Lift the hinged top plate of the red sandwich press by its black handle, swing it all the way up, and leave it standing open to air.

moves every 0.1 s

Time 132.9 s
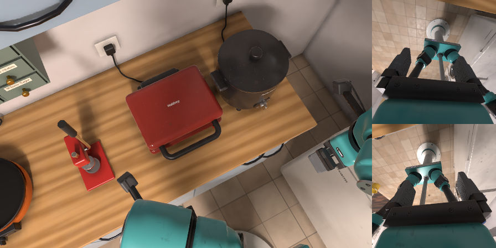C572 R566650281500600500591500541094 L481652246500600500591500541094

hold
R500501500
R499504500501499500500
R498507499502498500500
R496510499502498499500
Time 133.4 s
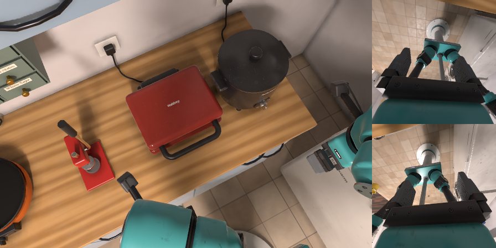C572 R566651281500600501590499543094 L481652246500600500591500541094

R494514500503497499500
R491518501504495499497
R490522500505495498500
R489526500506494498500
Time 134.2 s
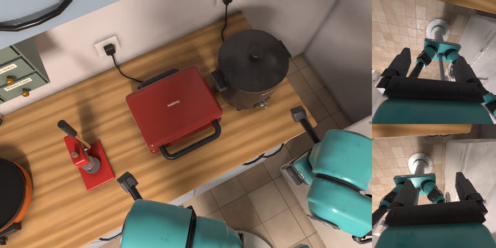C572 R557673281505598518581486556087 L481652246500600500591500541094

R485535503508490498500
R486536503509490497496
R485537505510490497500
R484538507510489497497
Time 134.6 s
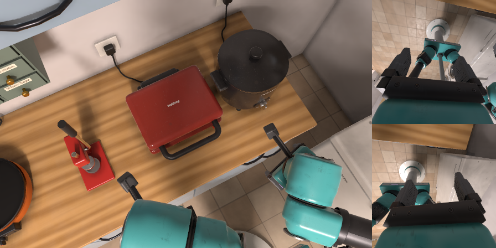C572 R551689283506595532571473565083 L481652246500600500591500541094

R483538508510489497500
R483539507511489497500
R483538505511489497500
R483538505511488497495
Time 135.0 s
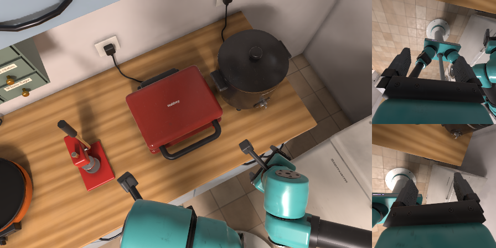C572 R543706287505588547557459571080 L481652246500600500591500541094

R483536505511488497500
R483535506511488497500
R483533506512488497500
R483532506512488497495
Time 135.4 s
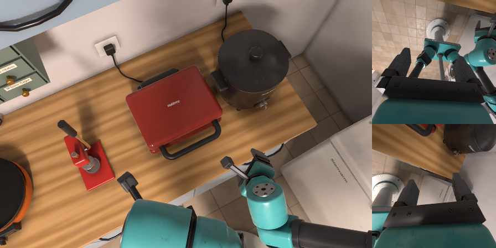C572 R536722289500578562541443572075 L481652246500600500591500541094

R483531506511487497500
R484529507511487497500
R485527507512488497500
R486527509511489497495
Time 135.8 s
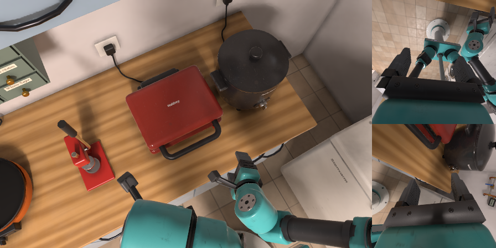C572 R529735292491567574523430567070 L481652246500600500591500541094

R485525509510489497500
R485522509510489498500
R485521509511489498500
R486520509510489497496
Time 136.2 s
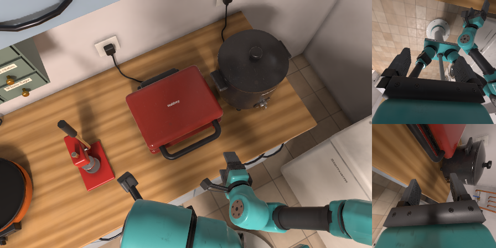C572 R523745296482556581509419558065 L481652246500600500591500541094

R486519509509489497500
R487517509509490498500
R488516509508491498500
R490514509508492498497
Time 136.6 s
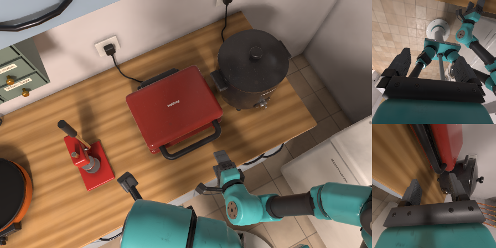C572 R517753300471546584497412547061 L481652246500600500591500541094

R491512508507493498500
R492511507506493498500
R493509506506494498500
R494507505505494498500
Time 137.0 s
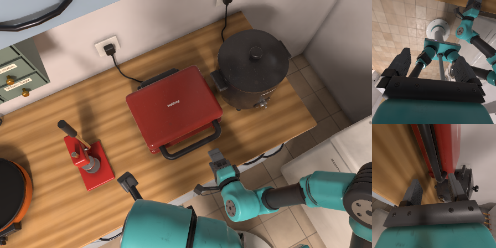C572 R514757303465540585490408539058 L481652246500600500591500541094

R495505505504495499500
R496504505504496499500
R497503503
R499502502501499500500
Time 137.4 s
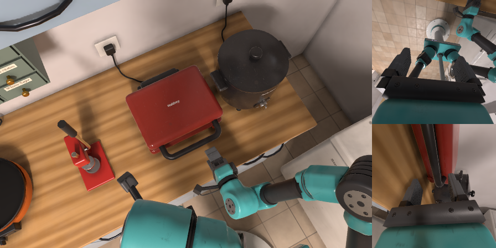C572 R512760305460535585485406532058 L481652246500600500591500541094

R499501501501499500500
hold
hold
R500500500500500500497
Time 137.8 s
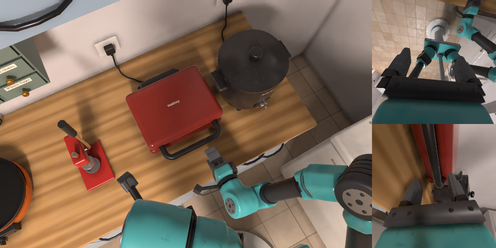C572 R511760306459534585485406531058 L481652246500600500591500541094

R499501502
R497502504
R496503508
R494503512500500500497
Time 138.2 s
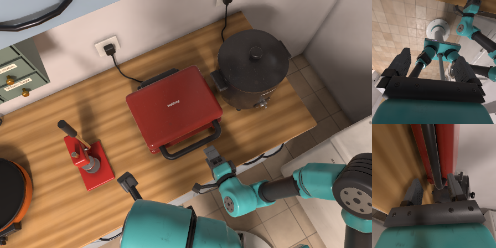C572 R511761307459534585485406531055 L481652246500600500591500541094

R493504514
R492505515
R491506516
R490506516500500500496
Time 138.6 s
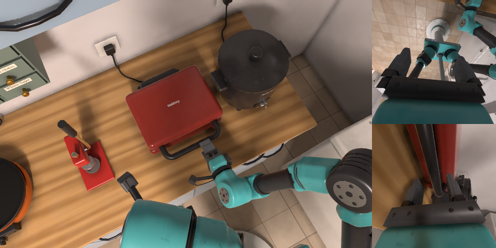C572 R507763315459534585485406531052 L481652246500600500591500541094

R491505515
R493505513
R496503510
R498501506
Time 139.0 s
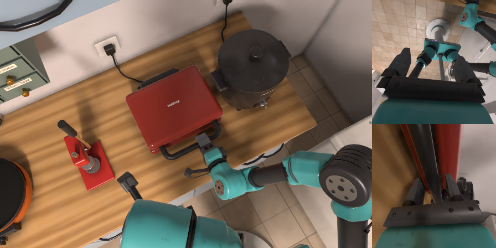C572 R504765320459534585485406531048 L481652246500600500591500541094

R499500503
hold
hold
R500500500500500500495
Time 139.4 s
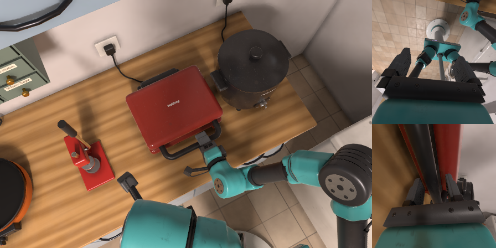C572 R504765321459534585485406531048 L481652246500600500591500541094

hold
R500500500500500500495
hold
R500500499500500500495
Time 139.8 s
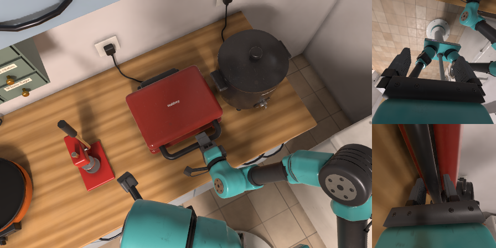C572 R504765321459534585485406531040 L481652246500600500591500541094

hold
R500500500500500500495
hold
R500500500500500500495
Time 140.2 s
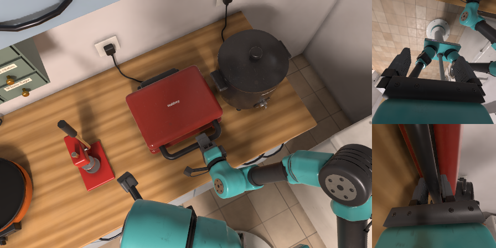C572 R504765321459534585485406531026 L481652246500600500591500541094

hold
R500500500500500500495
hold
R500501500500500500495
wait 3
R500498501
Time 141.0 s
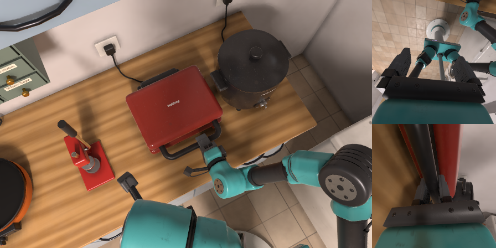C572 R504765321459534585485406531022 L481652246500600500591500541094

R499495501
R499491502
R498487502
R498484503
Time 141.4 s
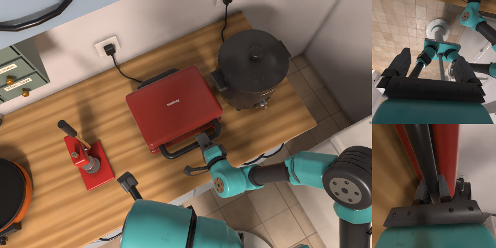C572 R504761321459535584484406531022 L481652246500600500591500541094

R498481504501500501504
R498479505
R498478505
R498477505
